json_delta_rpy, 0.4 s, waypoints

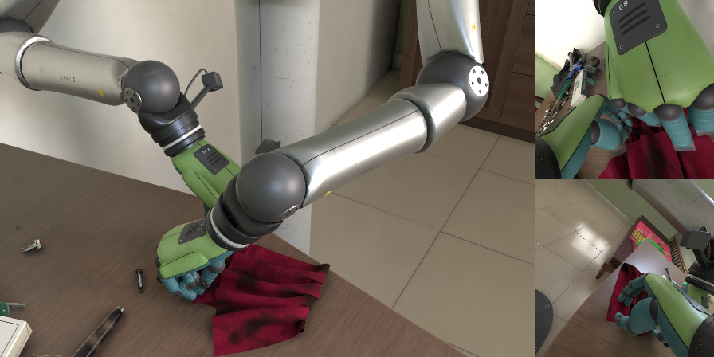R 382 -34 38, 0 1 -100, 48 88 1, 20, tips 16 29 124, 23 64 125, 6 64 125, -10 40 66, -21 39 59. L 479 -68 13, -5 1 -100, 8 100 0, 0, tips 17 -46 121, 24 -55 124, 6 -52 122, -10 -43 56, -22 -42 51. Camera 1017 80 577, -81 -8 -58, -9 100 -1

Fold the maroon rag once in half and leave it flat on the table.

{"right": {"position": {"x": 0.2, "y": 0.6, "z": 1.4}, "rotation": {"roll": 0.0, "pitch": 0.1, "yaw": 0.0}, "grip": 0.15, "thumb": {"thumb_x": -0.2, "thumb_y": 6.7, "thumb_z": -0.9}, "index": {"index_x": -0.2, "index_y": -1.6, "index_z": -0.4}, "middle": {"middle_x": 0.0, "middle_y": -3.1, "middle_z": -0.4}, "ring": {"ring_x": 0.0, "ring_y": 0.4, "ring_z": -1.0}, "little": {"little_x": 0.1, "little_y": 0.0, "little_z": -1.0}}, "left": {"position": {"x": 0.0, "y": 0.7, "z": -2.0}, "rotation": {"roll": 0.2, "pitch": 0.0, "yaw": 0.0}, "thumb": {"thumb_x": 1.0, "thumb_y": -11.7, "thumb_z": -5.2}, "index": {"index_x": -1.8, "index_y": 8.1, "index_z": -3.1}, "middle": {"middle_x": -0.3, "middle_y": 2.9, "middle_z": -1.2}, "ring": {"ring_x": -0.4, "ring_y": 0.7, "ring_z": 0.7}, "little": {"little_x": 0.4, "little_y": 0.0, "little_z": -0.1}}}
